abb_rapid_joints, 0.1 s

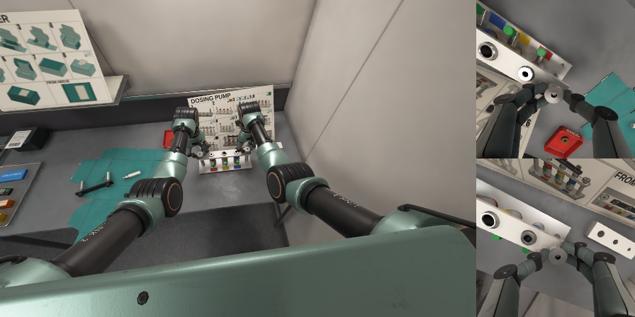R joints 41 -13 46 -10 -88 68, 616 -109 116, 0 0 -100, 51 -86 0, 19, tips 0 -17 145, 12 17 146, -12 21 146. L joints 41 -13 47 -10 -88 -50, 615 114 117, 0 0 -100, -51 86 0, 20, tips 0 18 145, 12 -20 146, -12 -17 146. Torso joints 909. Base. Head -7 57. Camera 129 -7 806, 53 -7 -84, -13 -99 0
T_ROB_R: MoveAbsJ [41.2,-13.1,46.4,-9.9,-87.8,68.4], vmax, fine, tool0;
T_ROB_R: g_MoveTo 19.2;
T_ROB_R: Set_thumb [0.0,-17.3,144.7];
T_ROB_R: Set_index [11.5,16.8,145.9];
T_ROB_R: Set_middle [-11.5,21.3,146.3];
T_ROB_L: MoveAbsJ [41.2,-12.9,46.5,-9.8,-88.4,-50.5], vmax, fine, tool0;
T_ROB_L: g_MoveTo 19.7;
T_ROB_L: Set_thumb [0.0,18.3,145.0];
T_ROB_L: Set_index [11.5,-20.0,146.5];
T_ROB_L: Set_middle [-11.5,-17.0,146.1];
Set_torso [908.5];
Set_base [0.0,0.0,0.0];
Set_head [-7.2,57.1];

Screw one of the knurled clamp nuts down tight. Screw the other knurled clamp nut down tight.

T_ROB_R: MoveAbsJ [40.0,-13.1,48.7,-10.1,-89.0,81.0], vmax, fine, tool0;
T_ROB_R: g_MoveTo 4.2;
T_ROB_R: Set_thumb [0.0,1.9,135.8];
T_ROB_R: Set_index [11.5,1.9,140.0];
T_ROB_R: Set_middle [-11.5,3.4,140.1];
T_ROB_L: MoveAbsJ [40.3,-13.2,48.1,-10.1,-89.1,-64.1], vmax, fine, tool0;
T_ROB_L: g_MoveTo 4.7;
T_ROB_L: Set_thumb [0.0,-1.2,136.8];
T_ROB_L: Set_index [11.5,-2.0,140.3];
T_ROB_L: Set_middle [-11.5,-2.8,140.9];
Set_base [-0.1,-0.1,0.0];
